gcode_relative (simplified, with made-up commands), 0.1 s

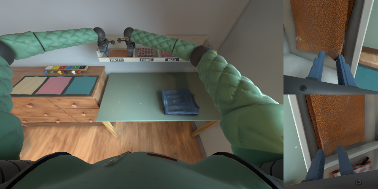R 992 114 1154, 43 11 -89, 89 10 44, 25. L 990 327 1154, 43 7 -90, -89 17 -42, 25. Base. Head 0 52. Camera 145 5 1620, 61 0 -79, 0 -100 0

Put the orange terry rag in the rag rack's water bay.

T1 G91 G1 X-1.2 Y-0.2 Z9.2 A-0.1 B0.8 C0.0 S25.3
T2 G91 G1 X-1.9 Y0.6 Z9.2 A-1.0 B1.1 C0.2 S24.6
